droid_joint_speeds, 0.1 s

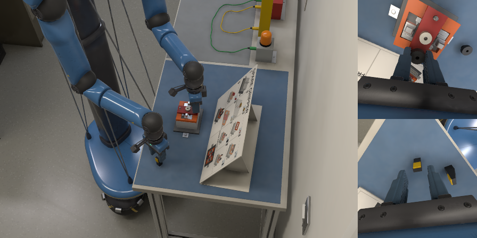R joints -6 1 92 0 -93 -80, 438 -179 75, 0 0 -100, -100 6 0, 38. L joints -23 1 97 0 -98 68, 419 75 106, 1 0 -100, -71 70 0, 26. Torso joints 818. Base. Camera 1196 -787 1682, -41 40 -82, 75 65 -6

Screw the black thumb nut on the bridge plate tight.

[0.00, 0.00, 0.00, 0.00, 0.00, 0.00, 0.59, 0.00, 0.05, -0.05, -0.01, -0.06, -2.21, 1.00, 0.000, 0.000, 0.000, 0.00]
